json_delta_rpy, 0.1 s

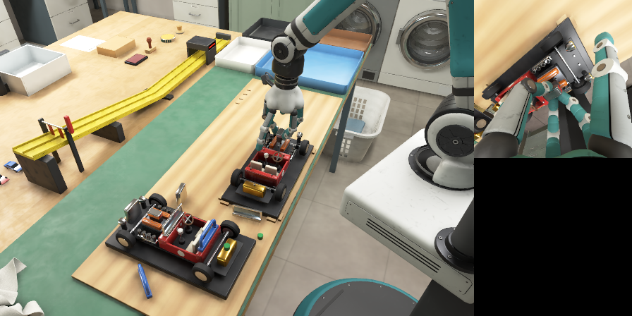R 459 75 118, 0 0 -100, -92 -39 0, 15, tips 0 -15 146, 97 -31 142, 9 13 146, -9 13 146, -89 -29 145. Base. Camera -86 715 730, 57 -50 -65, -66 -75 0

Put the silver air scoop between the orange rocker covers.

{"arm": {"position": {"x": 0.1, "y": 0.1, "z": -1.7}, "grip": 0.00}}
